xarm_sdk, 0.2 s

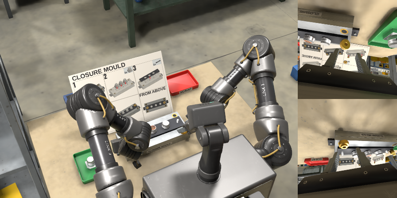R 470 -170 952, 57 23 -79, -38 93 0, 51. L 510 96 969, 73 -12 -67, 16 99 1, 51. Base. Camera -491 430 2299, 63 -29 -72, -44 -90 -3
right.set_servo_cartesian([470.4, -170.2, 952.3, 179.8, 37.8, -158.0])
right.set_gripper_position(397)
left.set_servo_cartesian([510.1, 95.5, 969.4, 179.4, 48.0, 170.1])
left.set_gripper_position(390)
base.move(0.0, 0.0, 0.0)

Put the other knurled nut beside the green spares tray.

right.set_servo_cartesian([474.3, -171.2, 952.5, 180.1, 40.5, -165.2])
left.set_servo_cartesian([514.2, 89.9, 969.8, 180.7, 51.7, 162.5])
